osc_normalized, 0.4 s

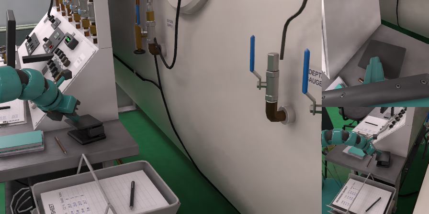R 562 134 71, 49 52 -70, 73 -68 0, 0. Camera 420 -1136 542, 30 89 -34, 94 -33 -5

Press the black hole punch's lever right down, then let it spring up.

[0.044, 0.007, 0.167, 0.003, -0.006, 0.009, 0.27]
